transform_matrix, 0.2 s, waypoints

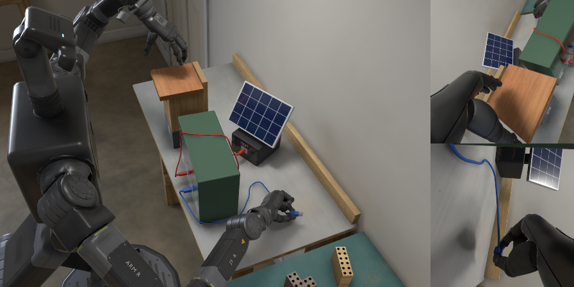R 587 -200 56, 81 -15 -57, 28 95 15, 0, tips 15 36 124, 16 57 125, 7 45 63, -10 43 57, -22 42 52. L 330 294 330, -6 8 -99, -86 51 9, 96, tips 15 12 123, 21 -106 124, 4 -106 125, -13 -107 122, -28 -104 102. Base. Camera 173 -812 1049, 20 68 -71, 96 -28 0
right matrix: -0.519 0.283 0.807 0.587 0.279 0.948 -0.153 -0.200 -0.808 0.146 -0.571 0.056; gripper: 0.000; thumb: 0.015 0.036 0.124; index: 0.016 0.057 0.125; middle: 0.007 0.045 0.063; ring: -0.010 0.043 0.057; little: -0.022 0.042 0.052
left matrix: -0.513 -0.856 -0.062 0.330 -0.858 0.508 0.080 0.294 -0.037 0.095 -0.995 0.330; gripper: 0.096; thumb: 0.015 0.012 0.123; index: 0.021 -0.106 0.124; middle: 0.004 -0.106 0.125; ring: -0.013 -0.107 0.122; little: -0.028 -0.104 0.102
base: 0.000 0.000 0.000

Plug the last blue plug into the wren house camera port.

right matrix: -0.507 0.258 0.822 0.556 0.364 0.929 -0.067 -0.209 -0.781 0.265 -0.565 0.064; thumb: 0.016 0.047 0.120; index: 0.018 0.047 0.121; middle: 0.007 0.044 0.063; ring: -0.011 0.043 0.056; little: -0.021 0.041 0.052
left matrix: -0.513 -0.856 -0.062 0.330 -0.858 0.508 0.081 0.293 -0.038 0.095 -0.995 0.330
